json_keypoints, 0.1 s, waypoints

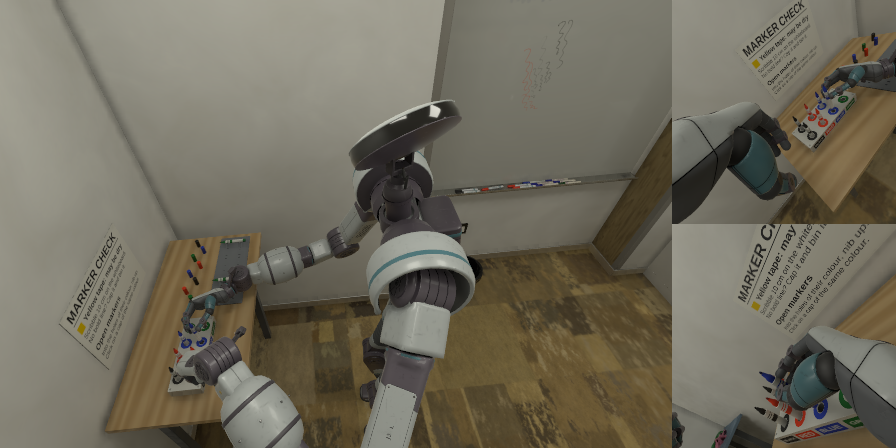R 706 -20 927, 5 100 -1, 100 -5 -2, 10, tips 22 48 153, 34 78 154, 9 78 154. L 581 227 1045, 0 0 -100, -94 34 0, 40, tips 21 -28 153, 34 -88 154, 9 -88 154. Base. Camera 189 689 2056, -1 -72 -69, -100 6 -5
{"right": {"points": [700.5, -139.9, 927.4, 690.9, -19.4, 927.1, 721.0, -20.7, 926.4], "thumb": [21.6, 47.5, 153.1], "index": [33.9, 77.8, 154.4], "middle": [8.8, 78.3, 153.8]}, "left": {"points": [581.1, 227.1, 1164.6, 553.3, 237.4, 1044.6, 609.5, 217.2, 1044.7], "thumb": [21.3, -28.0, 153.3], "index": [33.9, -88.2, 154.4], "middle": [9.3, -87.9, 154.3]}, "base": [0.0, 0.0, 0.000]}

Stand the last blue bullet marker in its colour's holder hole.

{"right": {"points": [698.6, -139.5, 919.5, 694.1, -19.2, 919.5, 714.0, -20.1, 918.9], "thumb": [23.1, 53.7, 151.2], "index": [32.7, 72.7, 153.3], "middle": [9.1, 75.3, 152.6]}, "left": {"points": [579.8, 226.6, 1164.6, 552.9, 237.8, 1044.4, 609.3, 217.6, 1044.8], "thumb": [21.5, -28.0, 153.3], "index": [33.8, -87.6, 154.7], "middle": [9.3, -87.4, 154.2]}, "base": [-1.1, -0.3, 0.001]}
